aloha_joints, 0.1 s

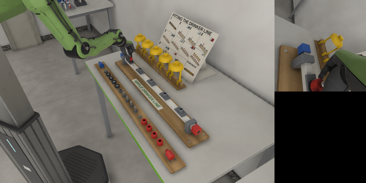R joints 14 6 68 -43 -16, 566 -239 99, 5 -27 -96, 98 19 0, 19, tips 15 23 125, 15 70 125, 6 44 74, -10 40 66. Torso joints 937. Base. Camera -457 -821 786, 68 37 -63, 43 -90 -7
[0.243, 0.108, 1.190, -0.749, -0.273, 0.20, 0.015, 0.023, 0.125, 0.015, 0.070, 0.125, 0.006, 0.044, 0.074, -0.010, 0.040, 0.066, 0.937, 0.000, 0.000, 0.000]

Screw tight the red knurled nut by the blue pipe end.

[0.222, 0.101, 1.200, -0.702, -0.413, 0.20, 0.015, 0.023, 0.125, 0.016, 0.071, 0.125, 0.006, 0.043, 0.075, -0.010, 0.040, 0.066, 0.937, 0.000, 0.000, 0.000]
